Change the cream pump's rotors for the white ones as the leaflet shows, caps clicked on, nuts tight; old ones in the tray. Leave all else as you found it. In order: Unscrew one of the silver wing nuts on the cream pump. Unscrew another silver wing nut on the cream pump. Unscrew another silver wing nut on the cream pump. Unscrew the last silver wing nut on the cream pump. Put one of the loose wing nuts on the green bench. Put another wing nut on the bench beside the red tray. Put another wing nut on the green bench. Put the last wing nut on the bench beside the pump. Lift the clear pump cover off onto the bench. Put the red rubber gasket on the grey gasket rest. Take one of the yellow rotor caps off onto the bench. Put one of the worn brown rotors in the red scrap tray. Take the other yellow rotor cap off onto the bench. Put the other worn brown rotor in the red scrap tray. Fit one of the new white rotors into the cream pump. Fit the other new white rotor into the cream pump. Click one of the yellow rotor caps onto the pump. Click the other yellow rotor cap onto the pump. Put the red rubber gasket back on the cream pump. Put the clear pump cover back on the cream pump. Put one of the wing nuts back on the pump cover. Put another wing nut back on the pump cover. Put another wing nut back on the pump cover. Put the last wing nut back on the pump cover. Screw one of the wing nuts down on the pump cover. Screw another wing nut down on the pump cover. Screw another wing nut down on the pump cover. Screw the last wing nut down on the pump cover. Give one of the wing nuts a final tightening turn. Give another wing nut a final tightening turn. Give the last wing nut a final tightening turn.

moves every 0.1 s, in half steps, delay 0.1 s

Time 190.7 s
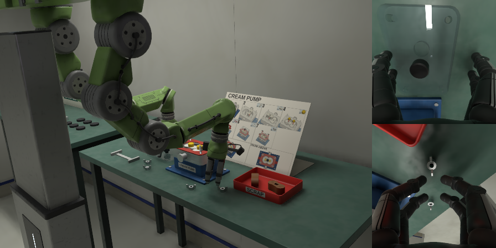C516 R514637547483599503480500402022t518481646i518519646m482519647r482481647e467576495 L472643646499600499576501565126t518573647i518421645m482421645r482574646e420573590

L494500494i500501501m500501501
L494492494i500502501m500502501
L496476496i500503501m500503501
L498460498i500503501
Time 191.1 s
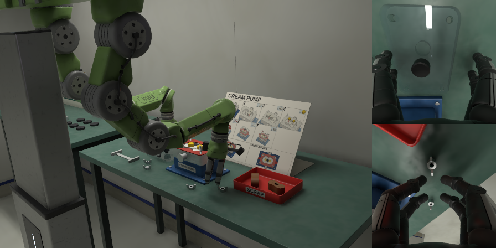C516 R514637547483599503480500402022t518481646i518519646m482519647r482481647e467576495 L472641646500600500576500565126t518574647i518423646m482423646r482574646e418573589

L500458498i500503500m500502500
L500466498i500502500m500502500
L500480498i500501500
L500492500
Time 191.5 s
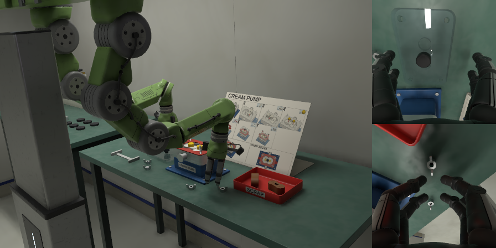C516 R514637547483599503480500402022t518481646i518519646m482519647r482481647e467576495 L472634646500600500576500565126t518574647i518426646m482426647r482574646e418572589

hold
hold
hold
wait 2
L500498498
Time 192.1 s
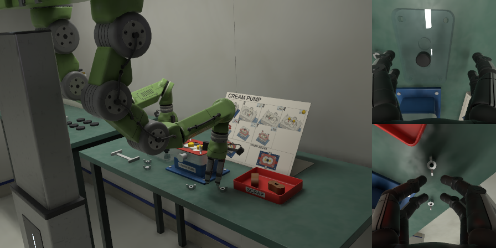C516 R514637547483599503480500402022t518481646i518519646m482519647r482481647e467576495 L472634646500600500576500565126t518574647i518426646m482426647r482574646e418572589

hold
L500498498
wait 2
L481510485
L466524472
L473538477
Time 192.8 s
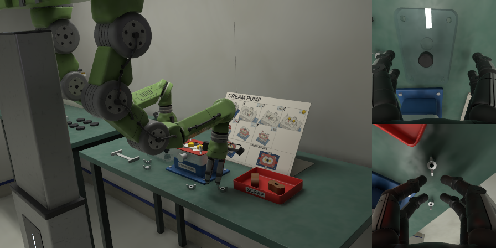C516 R514637547483598503480500402022t518481646i518519646m482519647r482481647e467576495 L470636644500600500576500565126t518574647i518426646m482426647r482574646e417572588

L490546493
L500540500
L500526500t500497500i500503500m500503500r500497500
L500514498t500492500i500509500m500505500r500491500
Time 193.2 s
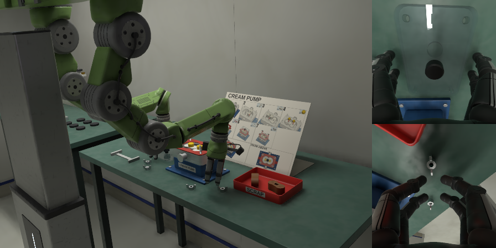C516 R514637547483599503480500402022t518481646i518519646m482519647r482481647e467576495 L468644642500600500576500565126t518574647i518426646m482426647r482574646e415575586

L498510498t500492500i500507500m500505500r500495500
L498504496t500497500i500504500m500505500r500496500
Lt500498500i500503500m500505500r500496500
L498498498
